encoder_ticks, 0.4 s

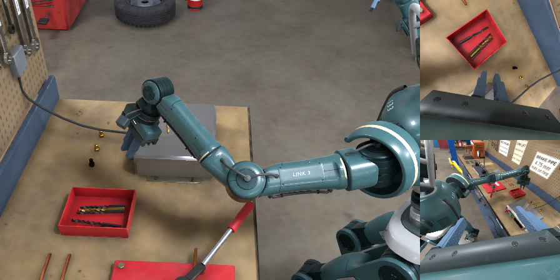R joints 102 37 -46 81 -39 94 -50, 382 -101 474, -24 85 -46, 87 40 28, 110. L joints 77 57 -45 63 -131 98 77, 555 579 177, 27 32 -91, 96 -12 24, 16. Torso joints 372. Camera -229 1051 980, 54 -54 -65, -68 -73 3
3205,2472,1529,2969,1608,3113,1483,110,2928,2701,1531,2766,552,3167,2929,16,372

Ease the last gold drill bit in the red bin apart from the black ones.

3205,2472,1529,2969,1608,3113,1483,110,2825,2796,1505,2856,552,3035,2798,16,372
